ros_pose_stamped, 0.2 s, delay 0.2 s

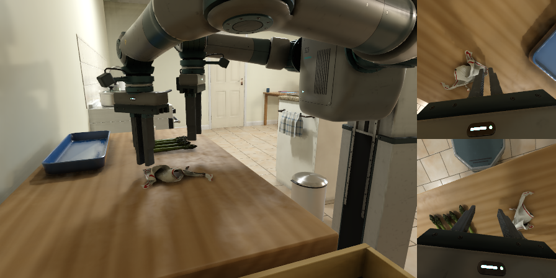R 507 42 78, 0 -2 -100, 26 97 -1, 66. L 636 146 39, 0 0 -100, 83 -55 0, 15. Base. Camera 539 742 235, -10 -96 -24, -99 11 -2
right_pose: {position: {x: 0.5070, y: 0.0416, z: 0.0784}, orientation: {x: 0.129, y: 0.992, z: -0.007, w: 0.003}}
right_gripper: {position: 0.0663}
left_pose: {position: {x: 0.6361, y: 0.1457, z: 0.0388}, orientation: {x: -0.881, y: -0.474, z: -0.001, w: 0.001}}
left_gripper: {position: 0.0147}
base: {forward: 0.0000, left: 0.0000, turn_left: 0.000}

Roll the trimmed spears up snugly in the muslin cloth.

right_pose: {position: {x: 0.5119, y: 0.0822, z: 0.0757}, orientation: {x: 0.236, y: 0.972, z: -0.002, w: 0.006}}
right_gripper: {position: 0.0558}
left_pose: {position: {x: 0.6345, y: 0.1462, z: 0.0423}, orientation: {x: -0.920, y: -0.386, z: 0.070, w: 0.001}}
left_gripper: {position: 0.0206}
base: {forward: 0.0001, left: 0.0001, turn_left: 0.000}
